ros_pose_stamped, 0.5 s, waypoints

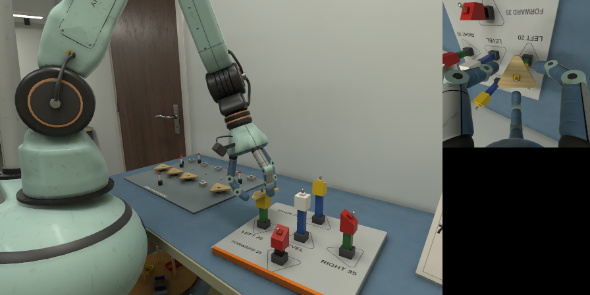R 318 -206 104, 5 -36 -93, 41 86 -31, 62, tips 0 -39 146, 34 19 147, -34 19 147. Base. Camera -153 -591 348, 66 72 -23, 73 -68 -4
pose: {position: {x: 0.3183, y: -0.2056, z: 0.1042}, orientation: {x: 0.201, y: 0.962, z: -0.173, w: 0.062}}
gripper: {position: 0.0617}
thumb: {thumb_x: 0.0000, thumb_y: -0.0385, thumb_z: 0.1465}
index: {index_x: 0.0339, index_y: 0.0194, index_z: 0.1466}
middle: {middle_x: -0.0339, middle_y: 0.0194, middle_z: 0.1468}
base: {forward: 0.0000, left: 0.0000, turn_left: 0.000}

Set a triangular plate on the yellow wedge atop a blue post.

pose: {position: {x: 0.3216, y: -0.1668, z: 0.1315}, orientation: {x: 0.201, y: 0.963, z: -0.169, w: 0.062}}
gripper: {position: 0.0621}
index: {index_x: 0.0342, index_y: 0.0192, index_z: 0.1466}
middle: {middle_x: -0.0346, middle_y: 0.0190, middle_z: 0.1469}
